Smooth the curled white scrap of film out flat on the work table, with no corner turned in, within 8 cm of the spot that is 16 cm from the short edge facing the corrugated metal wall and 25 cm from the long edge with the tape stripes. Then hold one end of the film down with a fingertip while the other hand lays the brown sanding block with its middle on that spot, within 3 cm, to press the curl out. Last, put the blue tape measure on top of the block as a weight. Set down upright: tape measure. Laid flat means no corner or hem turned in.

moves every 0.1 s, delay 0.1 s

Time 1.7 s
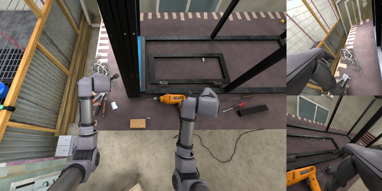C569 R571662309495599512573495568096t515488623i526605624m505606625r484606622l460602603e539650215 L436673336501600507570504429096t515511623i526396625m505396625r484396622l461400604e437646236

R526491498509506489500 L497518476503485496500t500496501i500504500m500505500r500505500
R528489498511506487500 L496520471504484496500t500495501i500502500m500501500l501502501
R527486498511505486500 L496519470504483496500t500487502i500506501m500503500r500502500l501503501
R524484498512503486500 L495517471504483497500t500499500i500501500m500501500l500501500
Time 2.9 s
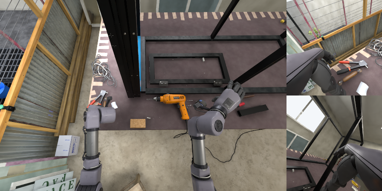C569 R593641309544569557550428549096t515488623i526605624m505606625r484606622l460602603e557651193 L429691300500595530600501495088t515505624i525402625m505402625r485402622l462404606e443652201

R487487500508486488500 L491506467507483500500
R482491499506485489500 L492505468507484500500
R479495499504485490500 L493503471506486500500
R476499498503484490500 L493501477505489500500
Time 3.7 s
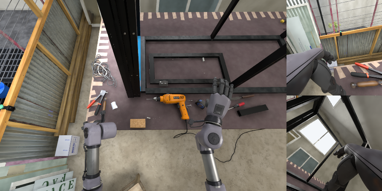C569 R576637308531553579507416554096t515488623i526605624m505606625r484606622l460602603e569646179 L424693282490591541597500524088t515505624i525402625m505402625r485402622l462404606e445650186

R473518489494482494500
R476520487493483494500
R479522485492484495500 L501500500
R481523483490484495500
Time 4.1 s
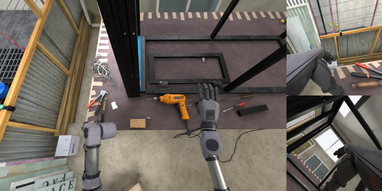C569 R565645304517557580486421560096t515488623i526605624m505606625r484606622l460602603e576642173 L423693282490591541597500524088t515505624i525402625m505402625r485402622l462404606e445650186

R481523482490484496500
R482524479490484496500
R483524478490484496500
R484523475490484496500
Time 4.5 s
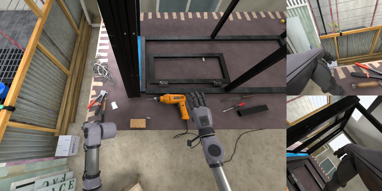C569 R556655296504568574467432565096t515488623i526605624m505606625r484606622l460602603e581637168 L423693282490591541597500524088t515505624i525402625m505402625r485402622l462404606e445650186

R484523473489484496500
R485523471489484497500
R486523470489485497500
R486523467488485497500
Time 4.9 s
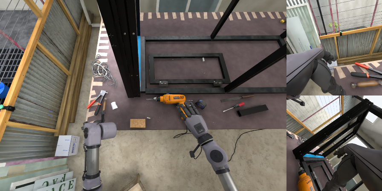C569 R549665284493578562449443565096t515488623i526605624m505606625r484606622l460602603e588632164 L424693282490591541597500524088t515505624i525402625m505402625r485402622l462404606e445650186

R487524465488486497500
R491523466488487497500
R492520470489490497500
R495514478491493498500
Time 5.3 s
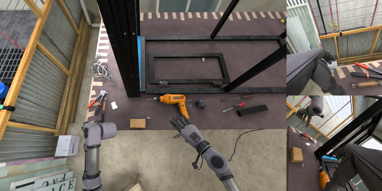C569 R544676268486588545433458562096t515488623i526605624m505606625r484606622l460602603e594626160 L423693282490591541597500524088t515505624i525402625m505402625r485402622l462404606e445650186

R498510486494495499500
R499505493
R500501498499499499500
hold
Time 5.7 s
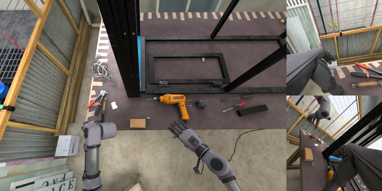C569 R543678264485591540430462561096t515488623i526605624m505606625r484606622l460602603e595625160 L423693282490591541597500524088t515505624i525402625m505402625r485402622l462404606e445650186

hold
hold
R499500500 B499501497
B497504492
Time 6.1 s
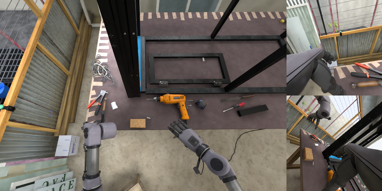C569 R543678264486591540430463561096t515488623i526605624m505606625r484606622l460602603e596624160 L423693282490591541597500524088t515505624i525402625m505402625r485402622l462404606e445650186

B495508485
B494511478
B492514471
B490516466
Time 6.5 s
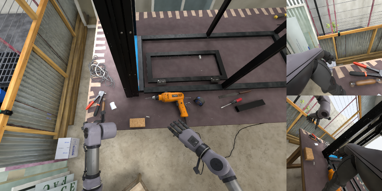C569 R543678264486591540430463561096t515488623i526605624m505606625r484606622l460602603e596624162 L423693282490591541597500524088t515505624i525402625m505402625r485402622l462404606e446650186

B488519460
B487522454
B485526448
B484528444
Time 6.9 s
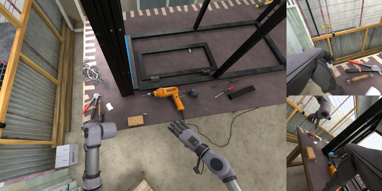C569 R543678264486591540430463561096t515488623i526605624m505606625r484606622l460602603e595624160 L424693282490591541597500524088t515505624i525402625m505402625r485402622l462404606e445650186

B482530439
B481533433
B480535429
B480537425
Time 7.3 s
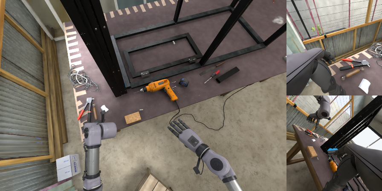C569 R543678264486591540430463561096t515488623i526605624m505606625r484606622l460602603e595624160 L424693282489591541597500524088t515505624i525402625m505402625r485402622l462404606e445650186

B479539422
B478540419
B477542415
B476544413
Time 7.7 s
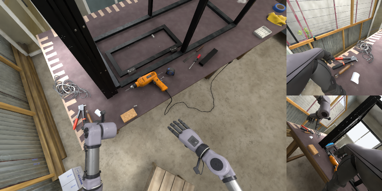C569 R543678264486591540430463561096t515488623i526605624m505606625r484606622l460602603e595624160 L424693282489591541597500524088t515505624i525402625m505402625r485402622l462404606e445650186

B476545412
B476544412
B476544410
B476545409
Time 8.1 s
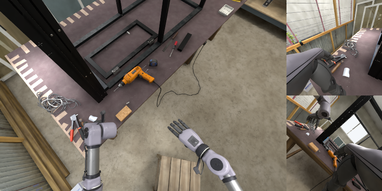C569 R543678264486591540430463561096t515488623i526605624m505606625r484606622l460602603e595624160 L424693282489591541597500524088t515505624i525402625m505402625r485402622l462404606e445650186

B476546408
B475546408
R499501500 B476544412
B476543413
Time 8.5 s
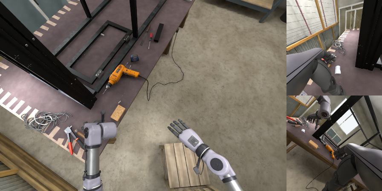C569 R543678264486591540430463561096t515488623i526605624m505606625r484606622l460602603e599624165 L423693282489591541597501524088t515505624i525402625m505402625r485402622l462404606e448649186

B477543414
B478541418
B478541419
B479538424
